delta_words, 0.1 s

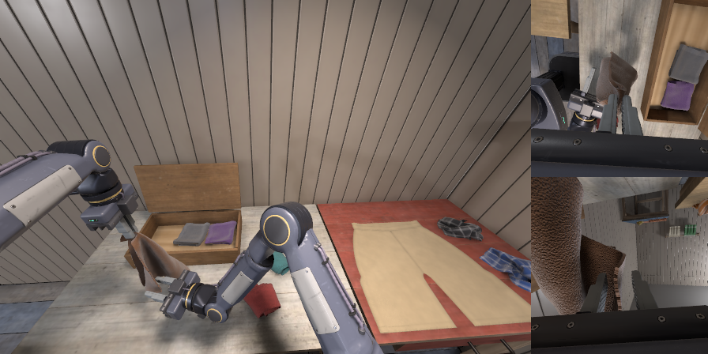R -337 583 260, -97 11 22, -23 0 -97, 32. L -361 387 310, 1 100 0, -8 0 100, 6. Base. Camera 796, 0 56 83, 100 0 0

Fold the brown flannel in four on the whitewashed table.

R right 0 tipaway 0 L right 0 open 1 B500500500
